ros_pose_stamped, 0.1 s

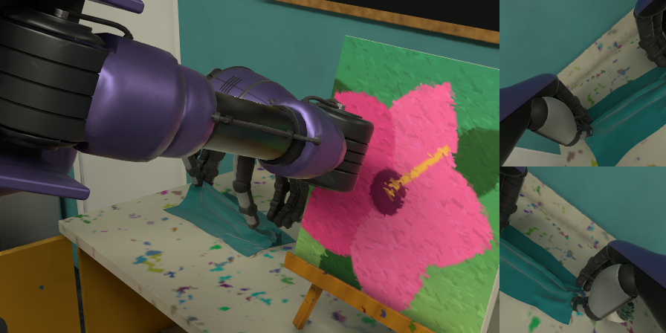R 740 178 73, -5 1 -100, 100 -6 -5, 30, tips 26 54 217, 37 110 219, 7 110 220, -22 111 213, -48 114 191. L 759 450 78, 0 0 -100, -100 9 0, 0, tips 26 -67 218, 37 -90 220, 7 -87 219, -22 -88 213, -48 -92 191. Camera -277 -1143 824, 56 75 -36, 80 -60 -2
right_pose: {position: {x: 0.7405, y: 0.1782, z: 0.0725}, orientation: {x: -0.727, y: -0.686, z: 0.018, w: 0.020}}
right_gripper: {position: 0.0299}
right_thumb: {thumb_x: 0.0263, thumb_y: 0.0540, thumb_z: 0.2174}
right_index: {index_x: 0.0365, index_y: 0.1103, index_z: 0.2191}
right_middle: {middle_x: 0.0067, middle_y: 0.1098, middle_z: 0.2195}
right_ring: {ring_x: -0.0221, ring_y: 0.1108, ring_z: 0.2126}
right_little: {little_x: -0.0484, little_y: 0.1144, little_z: 0.1912}
left_pose: {position: {x: 0.7594, y: 0.4503, z: 0.0780}, orientation: {x: 0.675, y: -0.738, z: 0.002, w: 0.000}}
left_gripper: {position: 0.0000}
left_thumb: {thumb_x: 0.0257, thumb_y: -0.0672, thumb_z: 0.2182}
left_index: {index_x: 0.0371, index_y: -0.0901, index_z: 0.2201}
left_middle: {middle_x: 0.0066, middle_y: -0.0872, middle_z: 0.2192}
left_ring: {ring_x: -0.0218, ring_y: -0.0882, ring_z: 0.2128}
left_little: {little_x: -0.0476, little_y: -0.0920, little_z: 0.1914}

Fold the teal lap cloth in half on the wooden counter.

right_pose: {position: {x: 0.7108, y: 0.1845, z: 0.0837}, orientation: {x: -0.717, y: -0.694, z: 0.044, w: 0.047}}
right_gripper: {position: 0.0300}
right_thumb: {thumb_x: 0.0267, thumb_y: 0.0529, thumb_z: 0.2177}
right_index: {index_x: 0.0366, index_y: 0.1106, index_z: 0.2190}
right_middle: {middle_x: 0.0068, middle_y: 0.1098, middle_z: 0.2195}
right_ring: {ring_x: -0.0221, ring_y: 0.1109, ring_z: 0.2132}
right_little: {little_x: -0.0485, little_y: 0.1147, little_z: 0.1913}
left_pose: {position: {x: 0.7592, y: 0.4503, z: 0.0777}, orientation: {x: 0.675, y: -0.738, z: 0.002, w: 0.000}}
left_thumb: {thumb_x: 0.0277, thumb_y: -0.0807, thumb_z: 0.2140}
left_index: {index_x: 0.0361, index_y: -0.0817, index_z: 0.2171}
left_middle: {middle_x: 0.0069, middle_y: -0.0850, middle_z: 0.2181}
left_ring: {ring_x: -0.0217, ring_y: -0.0888, ring_z: 0.2128}
left_little: {little_x: -0.0476, little_y: -0.0919, little_z: 0.1914}
